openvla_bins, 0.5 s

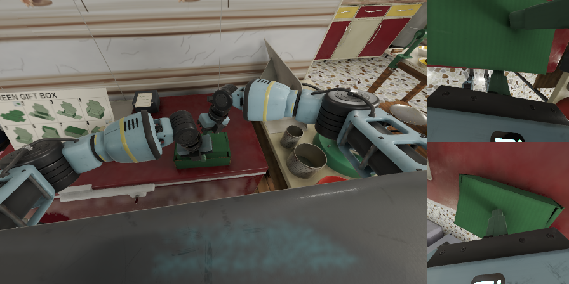R -35 -19 665, -37 61 70, 79 -19 59, 0. L -40 62 616, 21 49 85, 98 -16 -14, 0. Base. Head -8 52. Camera 609, 0 -62 -79

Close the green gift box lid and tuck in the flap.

129 133 131 128 128 128 0 125 135 116 128 128 128 0 128 128 128 128 128
